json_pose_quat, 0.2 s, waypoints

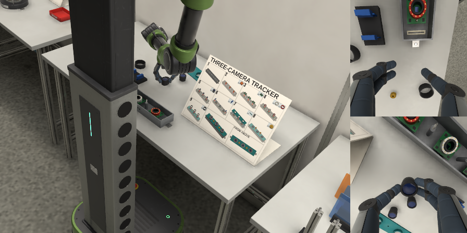R 322 122 100, -1 -1 -100, -64 77 0, 27, tips 0 -23 145, 12 21 147, -12 21 146. L 213 420 99, -1 0 -100, -99 13 1, 52, tips 0 35 145, 12 -34 146, -12 -34 147. Base. Camera -771 -935 1123, 58 51 -63, 71 -70 8
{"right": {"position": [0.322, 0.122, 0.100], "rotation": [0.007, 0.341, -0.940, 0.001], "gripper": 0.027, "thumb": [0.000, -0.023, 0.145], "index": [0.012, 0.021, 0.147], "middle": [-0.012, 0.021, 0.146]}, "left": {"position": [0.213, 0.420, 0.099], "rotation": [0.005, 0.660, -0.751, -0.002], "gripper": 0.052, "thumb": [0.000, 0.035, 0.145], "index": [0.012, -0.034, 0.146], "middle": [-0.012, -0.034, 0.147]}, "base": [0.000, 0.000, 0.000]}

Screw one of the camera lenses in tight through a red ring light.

{"right": {"position": [0.316, 0.118, 0.102], "rotation": [0.002, 0.341, -0.940, 0.000], "gripper": 0.012, "thumb": [0.000, -0.014, 0.142], "index": [0.012, 0.012, 0.144], "middle": [-0.012, 0.014, 0.144]}, "left": {"position": [0.207, 0.416, 0.101], "rotation": [0.002, 0.661, -0.751, -0.001], "thumb": [0.000, 0.035, 0.146], "index": [0.012, -0.034, 0.147]}, "base": [-0.039, -0.025, -0.001]}
